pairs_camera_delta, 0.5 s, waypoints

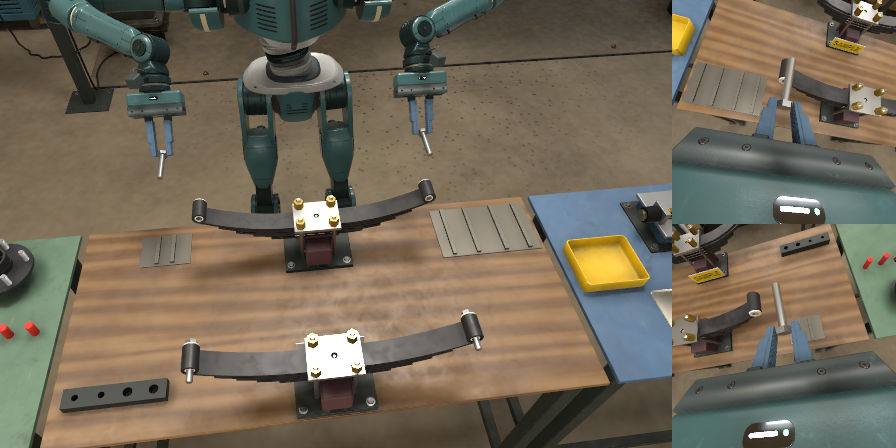R -371 -156 1090, 8 99 10, -99 9 -9, 21. L 193 -214 1143, 7 99 10, -99 8 -9, 21. Base. Camera 1004, 1 -64 -77

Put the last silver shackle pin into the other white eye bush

R: position x=+57 y=+34 z=+74 rotation rx=+0.4 ry=-0.2 rz=-0.3 grip=-20 | L: position x=-14 y=+53 z=+79 rotation rx=-0.6 ry=+0.3 rz=+0.3 grip=-21 | base forward=+0 left=+0 turn_left=+0.0
